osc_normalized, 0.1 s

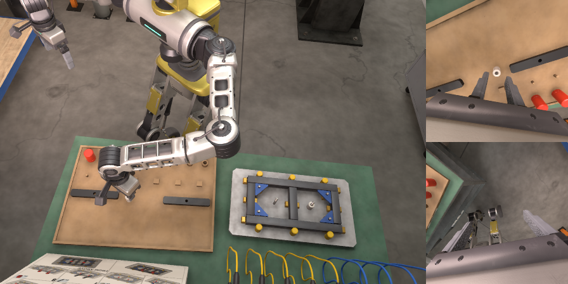R 343 -213 226, 0 0 -100, 0 -100 0, 110. L 489 245 74, 0 0 -100, 11 -99 0, 36. Base. Camera 639 666 1032, -42 -31 -85, -66 75 6

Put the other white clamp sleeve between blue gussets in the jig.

[0.000, 0.000, 0.000, 0.000, 0.000, 0.000, -1.00, -0.008, 0.002, -0.068, 0.000, 0.000, 0.000, 0.35, 0.000, 0.000, 0.000]
